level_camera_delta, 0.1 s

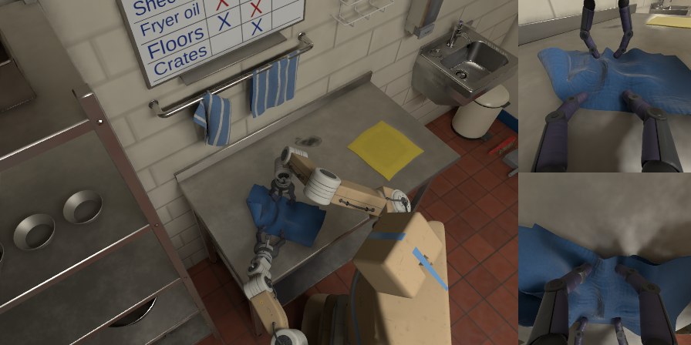R 48 1398 811, 0 100 1, 96 0 -29, 34, tips 0 -27 150, 0 23 149. L 6 1405 679, 22 41 88, 97 0 -24, 54, tips 0 36 151, 0 -35 152. Camera 2299, -3 83 56, 100 3 0

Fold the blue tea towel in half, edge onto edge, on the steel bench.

R500509499499500499592t500448493i500560493 L499504500499500500572t500542493i500453491
